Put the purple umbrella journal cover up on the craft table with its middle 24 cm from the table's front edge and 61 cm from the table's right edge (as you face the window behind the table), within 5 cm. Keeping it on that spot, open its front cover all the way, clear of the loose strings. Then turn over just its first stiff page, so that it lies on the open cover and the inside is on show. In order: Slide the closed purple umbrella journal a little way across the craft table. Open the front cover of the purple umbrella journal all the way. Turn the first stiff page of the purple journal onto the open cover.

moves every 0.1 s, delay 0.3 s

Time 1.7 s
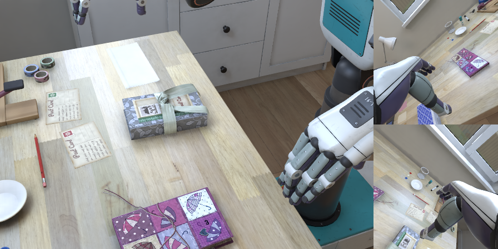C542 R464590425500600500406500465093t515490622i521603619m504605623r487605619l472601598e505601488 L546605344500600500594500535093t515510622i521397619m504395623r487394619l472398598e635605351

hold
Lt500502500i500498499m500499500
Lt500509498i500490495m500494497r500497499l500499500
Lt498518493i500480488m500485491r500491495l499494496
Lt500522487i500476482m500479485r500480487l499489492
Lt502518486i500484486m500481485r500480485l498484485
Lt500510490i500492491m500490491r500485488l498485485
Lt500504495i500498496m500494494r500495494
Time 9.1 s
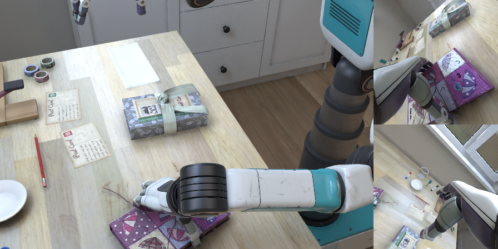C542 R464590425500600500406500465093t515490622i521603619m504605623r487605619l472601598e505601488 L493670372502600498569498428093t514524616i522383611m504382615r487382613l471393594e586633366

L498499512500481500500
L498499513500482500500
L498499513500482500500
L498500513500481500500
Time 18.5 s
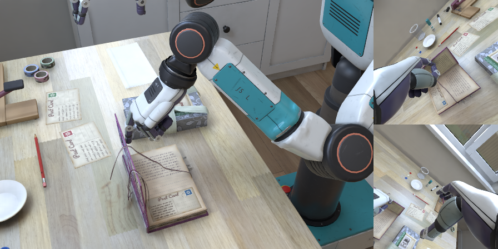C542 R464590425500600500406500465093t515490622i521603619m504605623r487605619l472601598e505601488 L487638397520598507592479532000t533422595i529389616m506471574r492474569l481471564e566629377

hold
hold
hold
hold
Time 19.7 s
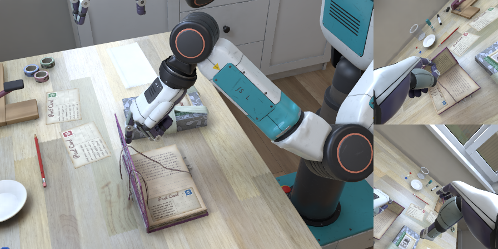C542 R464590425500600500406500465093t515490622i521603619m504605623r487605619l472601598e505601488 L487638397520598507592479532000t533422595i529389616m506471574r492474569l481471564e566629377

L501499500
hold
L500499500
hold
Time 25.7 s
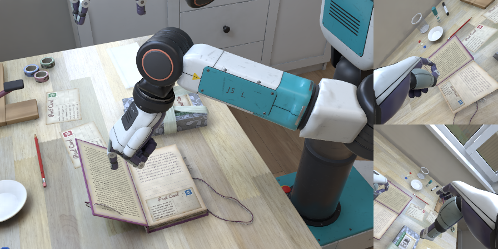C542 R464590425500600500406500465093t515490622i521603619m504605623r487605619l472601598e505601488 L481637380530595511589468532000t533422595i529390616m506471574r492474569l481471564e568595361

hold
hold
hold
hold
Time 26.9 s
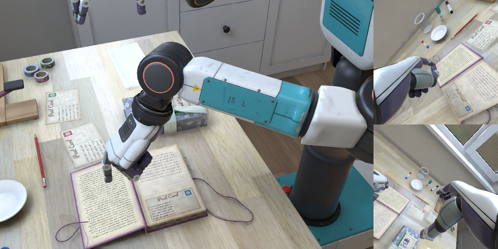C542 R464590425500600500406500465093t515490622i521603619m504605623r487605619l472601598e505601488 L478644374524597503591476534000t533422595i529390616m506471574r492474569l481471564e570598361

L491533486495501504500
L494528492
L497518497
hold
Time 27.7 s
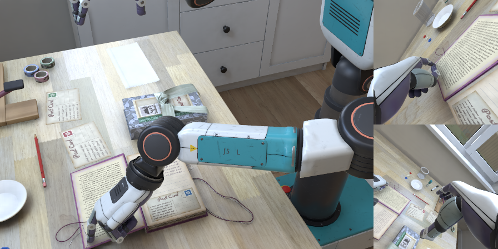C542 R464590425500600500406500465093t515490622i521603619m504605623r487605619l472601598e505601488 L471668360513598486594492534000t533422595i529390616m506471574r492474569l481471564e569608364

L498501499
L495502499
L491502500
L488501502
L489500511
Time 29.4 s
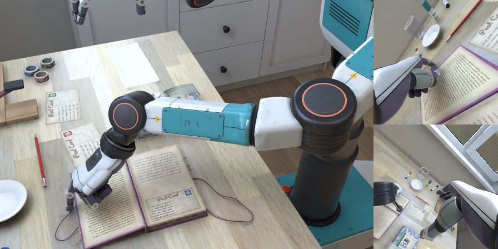C542 R464590425500600500406500466093t515490622i521603619m504605623r487605619l472601598e505601488 L457668379514598488594491534000t533422595i528390616m506471574r492474569l481471564e554608376

L545482512506500493500e524491477
L547484512506499492500
L547485512507499491500
L547488513508499490500
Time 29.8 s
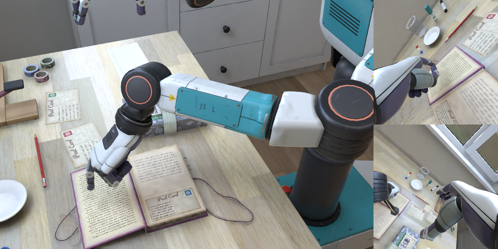C542 R464590425500600500406500465093t515490622i521603619m504605623r487605619l472601598e505601488 L473655384523597497592479534000t533422595i528390616m506471574r492474569l481471564e564603365

L548490512508498489500
L548492512508498489500
L545494512508498489500e520496489
L528496507506499492500
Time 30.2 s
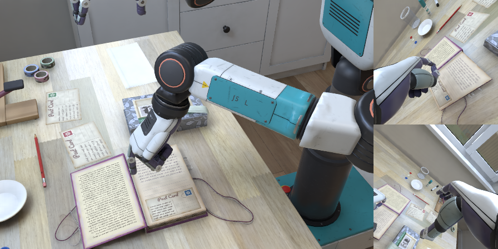C542 R464590425500600500406500465093t515490622i521603619m504605623r487605619l472601598e505601488 L493649390535593507588464532000t533422595i528390616m506471574r492474569l481471564e574602358

L510498502
hold
hold
L511506512502500493500
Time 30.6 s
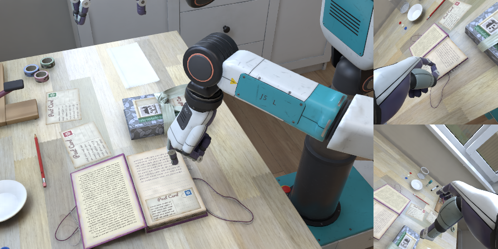C542 R464589425500600500406500465093t515490622i521603619m504605623r487605619l472601598e505601488 L508646394545588516582452530000t533422595i528390616m506471574r492474569l481471564e580600355

L520512524504500487500
L520517524505500487500
L515518518504500490500
L507520509
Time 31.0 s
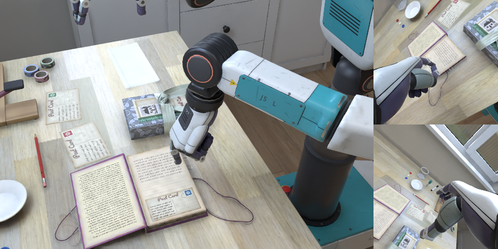C542 R464590425500600500406500465093t515490622i521603619m504605623r487605619l472601598e505601488 L511647396549585518580448529000t533422595i528390616m506471574r492474569l481471564e580601356

R499500500 L500520503500500498500
R500500500 L496516498
R501499500 L494509497
L495503498
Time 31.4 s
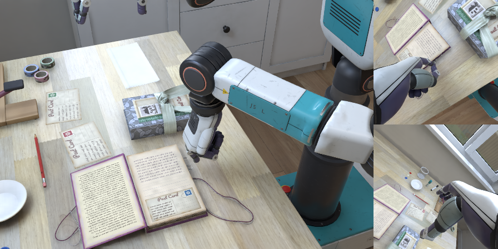C542 R464590425500600500406500466093t515490622i521603619m504605623r487605619l472601598e505601488 L517656404561576522571435526000t533422595i528390616m506471574r492474569l481471564e577607359

L498500500
L500499501
hold
hold
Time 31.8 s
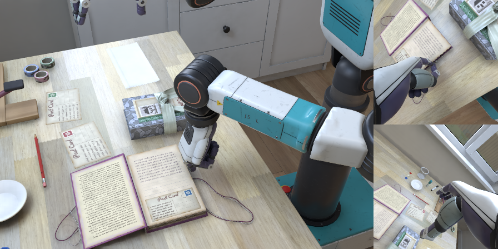C542 R464590425500600500406500465093t515490622i521603619m504605623r487605619l472601598e505601488 L515660403562575522571434526000t533422595i528390616m506471574r492474569l481471564e576608359

hold
L499500500
L498500499
L498500499
L498499499
L498498499
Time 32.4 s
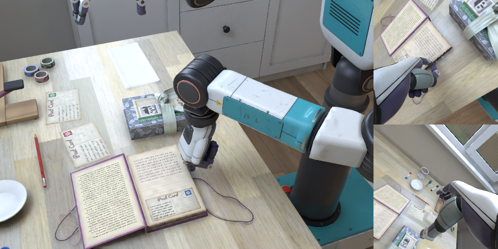C542 R464590425500600500406500465093t515490622i521603619m504605623r487605619l472601598e505601488 L515660404562576522571435526000t533422595i528390616m506471574r492474569l481471564e576608359

L498496500500500501500
L500495500498500507500i501498499
L502495501496500513500i501497499
L504497501495500515500
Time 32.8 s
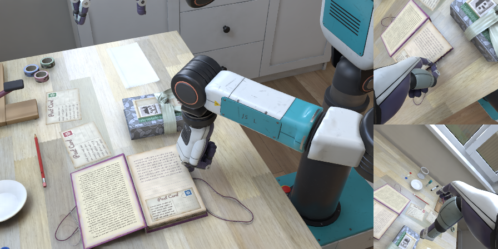C542 R464590425500600500406500465093t515490622i521603619m504605623r487605619l472601598e505601488 L514660403562576522571434526000t533422595i528392616m506471574r492474569l481471564e575608360

L504499501495500515500
L504500501495500515500e518497491
L503500501494500515500i500497499
L502499501494500515500
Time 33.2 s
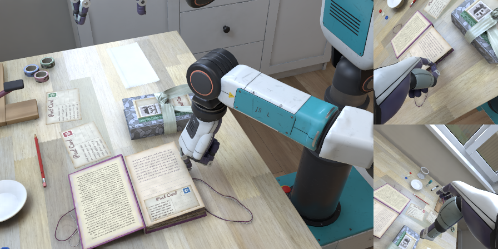C542 R464590425500600500406500465093t515490622i521603619m504605623r487605619l472601598e505601488 L514659403547587517582450529000t533422595i529391616m506471574r492474569l481471564e582607356

L501498501495499515500
L499496500495499515500
L497494499495500515500i500497499
L495492498495500515500
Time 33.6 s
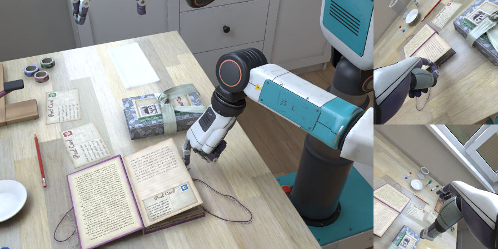C542 R464590425500600500406500465093t515490622i521603619m504605623r487605619l472601598e505601488 L514659403526596509590473533000t533422595i529390616m506471574r492474569l481471564e589607353

L493491497495500515500i500501500
L489488496495500515500
L487488496495500514500
L491492498497500509500
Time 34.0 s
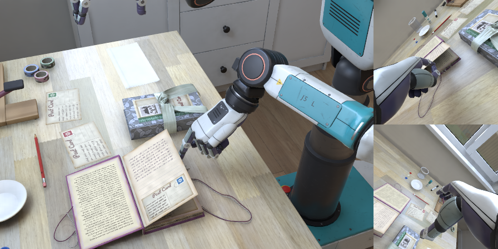C542 R464590425500600500406500465093t515490622i521603619m504605623r487605619l472601598e505601488 L512657403506600502594493534000t533422595i529387615m506471574r492474569l481471564e593607352

hold
hold
hold
L487488495501500495500
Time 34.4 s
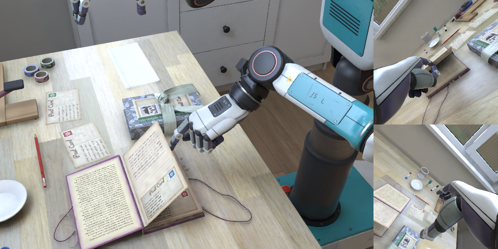C542 R464590425500600500406500465093t515490622i521603619m504605623r487605619l472601598e505601488 L507652401487599495593514534000t533422595i529389615m506471574r492474569l481471564e595608352

L472477490503500491500e476484503
L465474488504500490500
L464477487504500490500
L462482486504500489500
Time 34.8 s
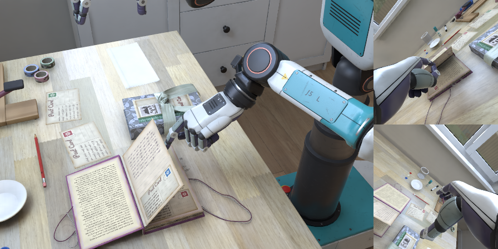C542 R464590425500600500406500465093t515490622i521603619m504605623r487605619l472601598e505601488 L501648399494600498594507534000t533422595i529389615m506471574r492474569l481471564e590605353

L461488486504500488500
L465493487503500490500
L474494487503500492500
L498488485
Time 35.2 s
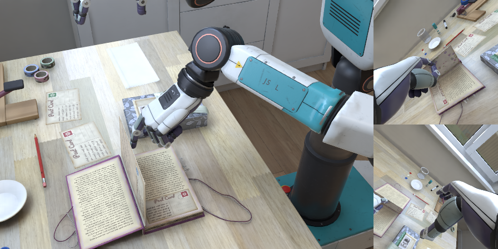C542 R464590425500600500406500465093t515490622i521603619m504605623r487605619l472601598e505601488 L487640393508600503594491534000t533422595i529389615m506471574r492474569l481471564e579601356

L523480484499500501500e522489485
L538475483498500503500e537486477
L544473483499500503500e541488478
L544473483499500503500
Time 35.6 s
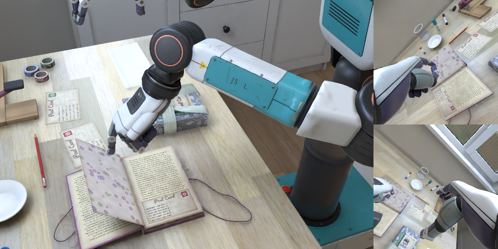C542 R464590425500600500406500466093t515490622i521603619m504605623r487605619l472601598e505601488 L481636388518598507592480533000t533422595i529389615m506471574r492474569l481471564e569598361

R499500500 L544473484499500503500
R500499501 L544472485499500503500
L544473484499500502500
L544473483499500502500
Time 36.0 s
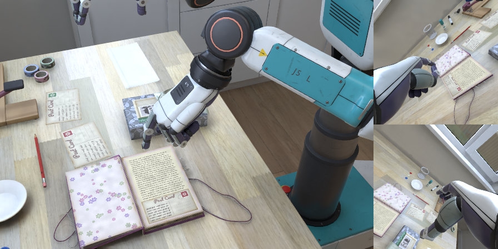C542 R464590425500600500406500465093t515490622i521603619m504605623r487605619l472601598e505601488 L502623379512599504593487534000t533422595i529389615m506471574r492474569l481471564e592592350

R500500500 L541474485500500502500
L527484491500499501500
L510495497
hold
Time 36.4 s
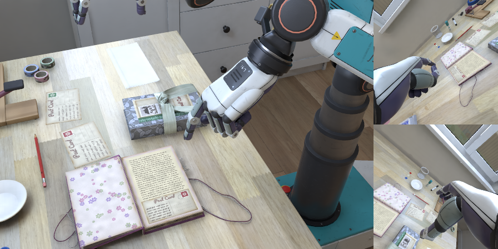C542 R464590425500600500406500465093t515490622i521603619m504605623r487605619l472601598e505601488 L521612372508600503594491534000t533422595i529389615m506471574r492474569l481471564e612588346

hold
L500499500
L500499500
Lt500502502i499501501m500500501
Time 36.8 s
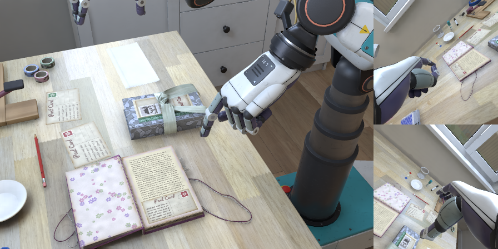C542 R464590425500600500406500466093t515490622i521603619m504605623r487605619l472601598e505601488 L523611372508600503593491535000t533422595i529389615m506471574r492474569l481471564e614587346

Lt499517515i497502502m500496514r500500503l501500502
Lt494538526i495505503m499476538r499494527l500499513
Lt489569526i494506503m499449546r495460551l495478536
Lt487568514i495505502m499437533r495429545l491444537
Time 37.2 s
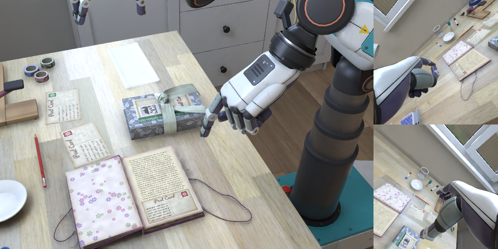C542 R464590425500600500406500465093t515490622i521603619m504605623r487605619l472601598e505601488 L523611372508600503593491535000t533426599i528390616m506471578r492474570l481471564e614587346

Lt487549503m499451513r497435523l491433519
Lt492526497m500475501r500458501l496449499
Lm500486498r501483497l500480495
Lm500492499r500492498l501494497
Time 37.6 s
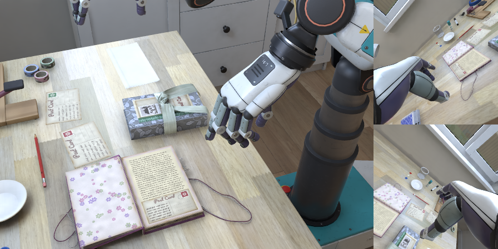C542 R464590425500600500406500465093t515490622i521603619m504605623r487605619l472601598e505601488 L523611371508600503593491535072t521493625i522396619m504416624r487423623l474436605e614587346

R500500500 L500500500t499502499l500498499
R500500499
L501499500l500499500
Ll500499500
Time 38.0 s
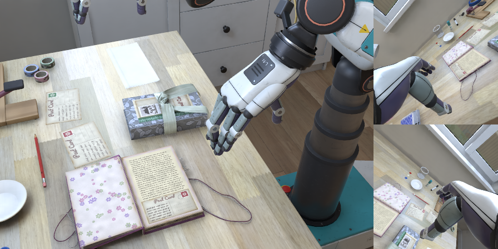C542 R464590425500600500406500466093t515490622i521603619m504605623r487605619l472601598e505601488 L523611372508600503593491535093t515510622i521396619m504395623r487395620l472401599e614587346

Lr500499500l500498499
L500500501500501500500
hold
R500499501
hold
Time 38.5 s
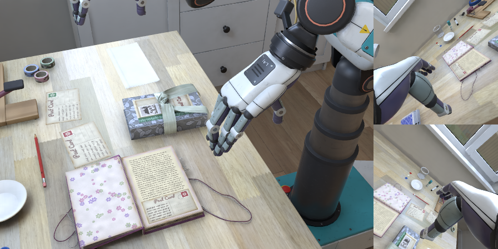C542 R464590425500600500406500465093t515490622i521603619m504605623r487605619l472601598e505601488 L523611371508600503593491535093t515510622i521396619m504395623r487394620l472399599e614587346

hold
hold
hold
hold
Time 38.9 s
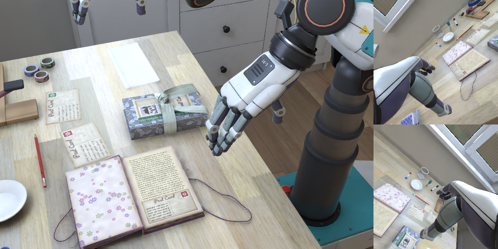C542 R464590425500600500406500465093t515490622i521603619m504605623r487605619l472601598e505601488 L523611372508600503594491534093t515510622i521396619m504395623r487394619l472398598e614587346

hold
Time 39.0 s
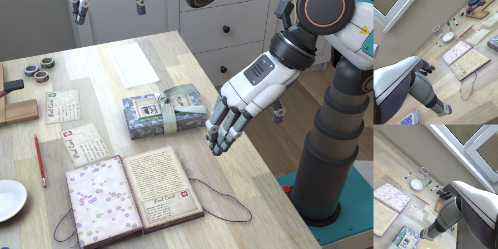C542 R464590425500600500406500465093t515490622i521603619m504605623r487605619l472601598e505601488 L523611372508600503594491534093t515510622i521396619m504395623r487394619l472398598e614587346

hold
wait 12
L501499500
hold
L501499500
done
